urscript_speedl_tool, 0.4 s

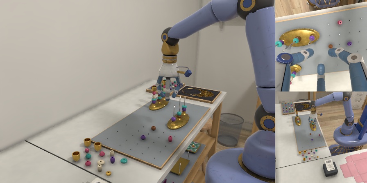R 132 336 905, 0 100 0, -95 0 -32, 38, tips 0 -27 146, 23 13 147, -23 13 147. Base. Camera 1330, 0 33 94, 100 0 0

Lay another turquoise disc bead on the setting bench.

speedl(in_tool([-0.119, -0.188, 0.002, -0.01, -0.01, -0.25]), a=5)
rq_move(187)
set_thumb([0.000, 0.000, 0.000])
set_index([0.000, 0.000, 0.000])
set_middle([0.000, 0.000, 0.000])
set_base([0.000, 0.000, 0.000])
